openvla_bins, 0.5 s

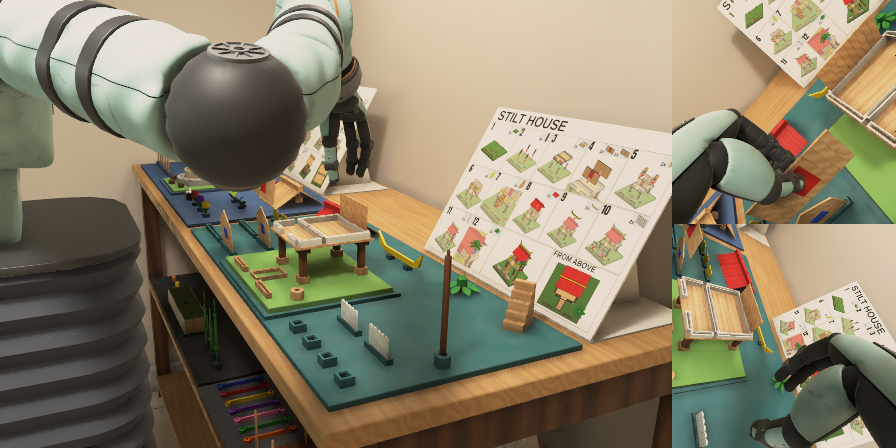R 11 -67 798, 0 96 29, 48 -25 84, 40, tips 13 13 104, 18 66 105, 3 65 106. L -124 -87 1112, 1 96 29, -92 12 -38, 0, tips 13 -34 104, 17 -44 106, 4 -44 105. Base. Camera 388, 0 -96 -28

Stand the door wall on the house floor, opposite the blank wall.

128 128 128 128 128 128 128 128 128 128 128 128 128 128 128 128 163 141 82 130 129 125 0 128 128 129 128 128 128 128 128 128 128 128 128
